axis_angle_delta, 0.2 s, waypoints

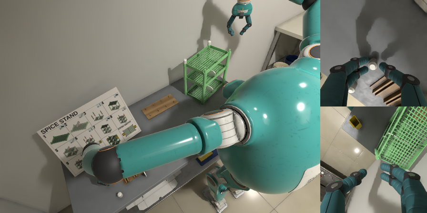R 421 -276 375, 0 0 -100, 73 68 1, 28, tips 0 -23 145, 12 22 146, -12 22 147. L 269 645 28, -8 7 -99, 66 -74 -10, 22, tips 0 21 145, 12 -19 147, -12 -19 147. Base. Camera -174 498 883, 60 -26 -76, -52 -85 -12

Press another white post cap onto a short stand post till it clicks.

right position: 0.0 0.0 0.0; gripper: 2.8; thumb: 0.0 0.0 0.0; index: 0.0 -0.1 0.0; middle: 0.0 0.0 0.0
left position: 0.0 0.0 -0.5; rotation: 0.77 -0.64 0.08 0.2; gripper: 0.0; thumb: 0.0 -0.8 0.0; index: 0.0 0.9 -0.1; middle: 0.0 0.8 -0.1
base: 0.0 0.0 0.0
